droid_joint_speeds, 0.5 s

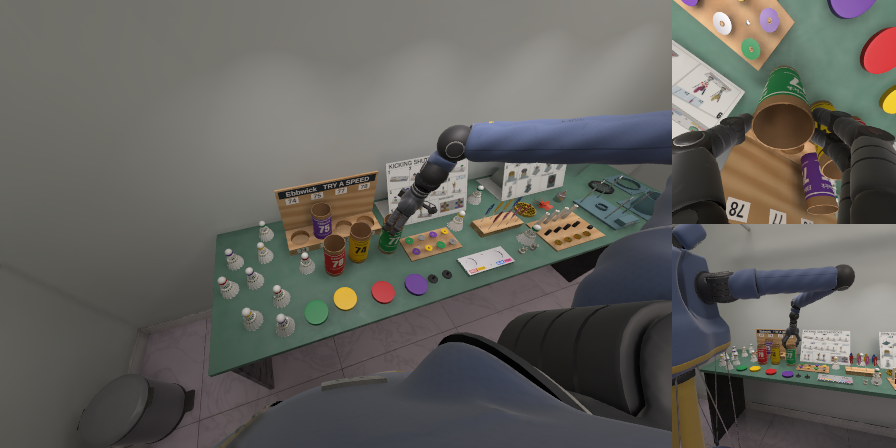R joints 107 74 -122 124 -59 -7 8, 615 -420 170, 20 17 -97, -62 79 0, 75, tips 0 -51 176, 15 46 178, -15 46 178. Torso joints 777. Base. Camera 130 -32 811, 63 -20 -75, -30 -95 0

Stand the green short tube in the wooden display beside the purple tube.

[0.04, 0.01, 0.03, 0.02, -0.06, 0.03, 0.03, 0.63, 0.000, 0.016, -0.003, 0.000, -0.013, -0.002, 0.000, -0.013, -0.002, 0.000, 0.000, 0.000, 0.000]
